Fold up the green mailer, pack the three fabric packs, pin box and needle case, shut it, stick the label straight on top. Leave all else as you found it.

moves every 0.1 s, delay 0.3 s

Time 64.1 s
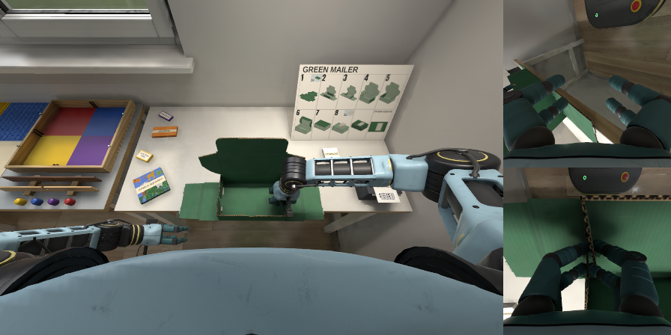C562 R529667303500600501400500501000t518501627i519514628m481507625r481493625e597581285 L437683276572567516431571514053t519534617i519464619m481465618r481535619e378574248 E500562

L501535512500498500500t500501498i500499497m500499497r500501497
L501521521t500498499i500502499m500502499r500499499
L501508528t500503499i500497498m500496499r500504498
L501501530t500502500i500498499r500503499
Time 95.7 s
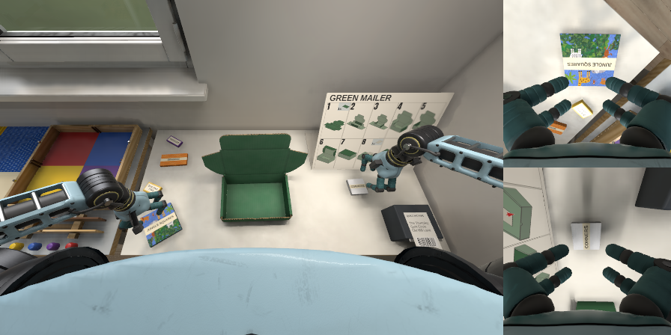C563 R605652317499600500507500400044t519470615i519530614m481530614r481470614e625557254 L418652287500600500415500448044t519530614i519470614m481470614r481530614e373559238 E500562

hold
hold
L499499499
hold
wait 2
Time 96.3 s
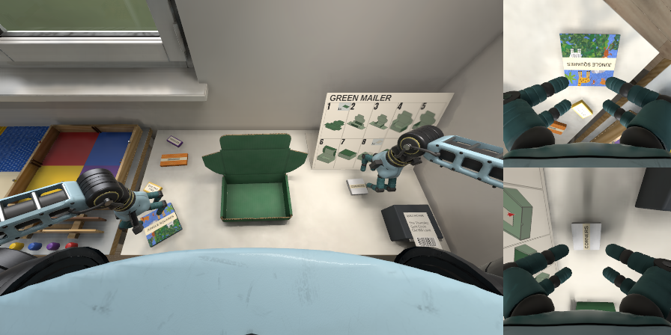C563 R605652317499600500506500400044t519470615i519530614m481530614r481470614e625557254 L418652287500600500415500448044t519530614i519470614m481470614r481530614e373560238 E500562

Lt500502501i500498501m500498501r500502501
Lt500515508i500485508m500486508r500514508
Lt500535511i500462511m500462511r500538511
Lt500551502i500445501m500445501r500555501
Lt500546492i500452493m500453493r500547493
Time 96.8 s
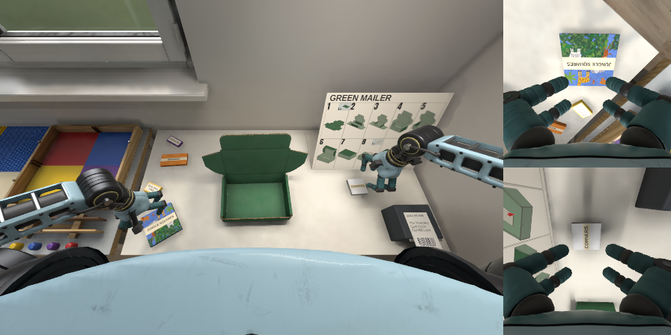C563 R605652317499600500506500400044t519470615i519530614m481530614r481470614e625557254 L418651287500600500415500448051t519534617i519467616m481467616r481533616e373560238 E500562

Li500471490m500471490
Lt500515491i500484491m500484491r500515491
hold
hold
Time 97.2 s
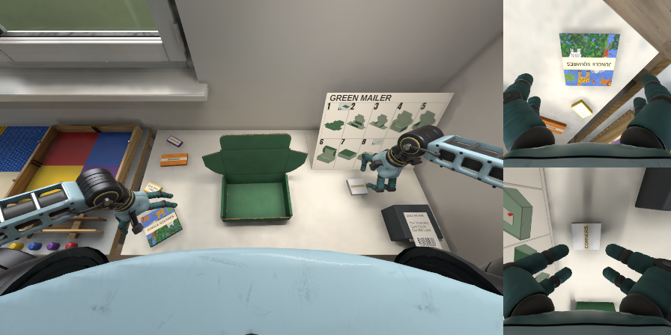C562 R605652317499600500506500400044t519470615i519530614m481530614r481470614e625557254 L418651287500600500415500448112t518588618i519413618m481414619r481585619e373560238 E500562

L499511499t500489507i500511507m500511507r500487508e500502505
L498522498t500486509i500513509m500513509r500487509e504521495
L498530499501501501500i500512507m500511507r500487508
L499533499t500496502i500508505m500508505r500496502
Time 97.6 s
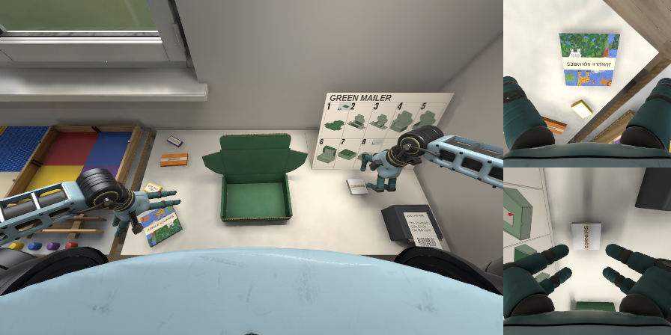C562 R605652317499600500506500400044t519470615i519530614m481530614r481470614e625557254 L418652287501600500415500448112t518592615i519407615m481408615r481592615e373560238 E500562

L500533499t500496503i500502501m500502501r500497502e514542483
L500529499t500497502i500503501m500502500r500498501e513533487
L500525498i500502501m500502501
L500522499
